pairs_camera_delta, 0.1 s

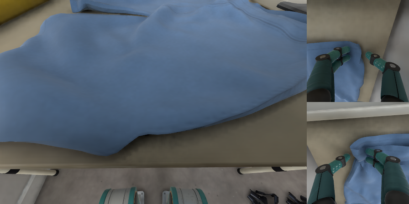R 208 -354 336, 0 58 81, 0 81 -58, 37, tips 0 -27 145, 12 26 146, -12 27 147. L -190 -394 365, 0 58 81, -1 -81 58, 36, tips 0 27 145, 12 -26 146, -12 -26 146. Base. Head 0 54. Camera 87, 0 -58 -81

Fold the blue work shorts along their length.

R: position x=+0 y=+1 z=+2 grip=-1 thumb thumb_x=+0 thumb_y=+0 thumb_z=+0 index index_x=+0 index_y=+0 index_z=+0 middle middle_x=+0 middle_y=+0 middle_z=+0 | L: position x=+0 y=+2 z=+2 grip=+1 thumb thumb_x=+0 thumb_y=+1 thumb_z=+0 index index_x=+0 index_y=+0 index_z=+1 middle middle_x=+0 middle_y=-1 middle_z=+1
